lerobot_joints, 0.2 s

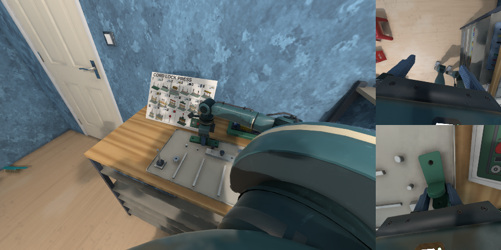R joints 27 65 -32 87 68 -86 -21, 425 -474 840, 0 0 -100, 51 -86 0, 40. L joints 98 75 -79 129 94 -99 63, 365 300 1076, 17 3 -99, 17 -99 0, 110. Torso joints 416. Base. Head -42 38. Camera 94 -58 1357, 58 -53 -62, -67 -74 0
{"right_j1.pos": 26.6, "right_j2.pos": 65.5, "right_j3.pos": -31.8, "right_j4.pos": 87.0, "right_j5.pos": 68.2, "right_j6.pos": -86.0, "right_j7.pos": -20.7, "right_grip.pos": 36, "left_j1.pos": 97.5, "left_j2.pos": 74.9, "left_j3.pos": -78.7, "left_j4.pos": 128.6, "left_j5.pos": 94.2, "left_j6.pos": -98.9, "left_j7.pos": 63.5, "left_grip.pos": 100, "t1.pos": 416.4, "forward.pos": 0.0, "left.pos": 0.0, "turn_left.pos": 0.0, "pan.pos": -42.0, "tilt.pos": 38.1}

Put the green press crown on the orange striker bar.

{"right_j1.pos": 26.8, "right_j2.pos": 66.2, "right_j3.pos": -31.4, "right_j4.pos": 88.1, "right_j5.pos": 68.7, "right_j6.pos": -86.9, "right_j7.pos": -20.2, "right_grip.pos": 0, "left_j1.pos": 97.5, "left_j2.pos": 75.0, "left_j3.pos": -78.6, "left_j4.pos": 128.7, "left_j5.pos": 94.3, "left_j6.pos": -98.9, "left_j7.pos": 63.4, "left_grip.pos": 100, "t1.pos": 416.4, "forward.pos": 0.0, "left.pos": -0.1, "turn_left.pos": 0.0, "pan.pos": -41.9, "tilt.pos": 38.1}
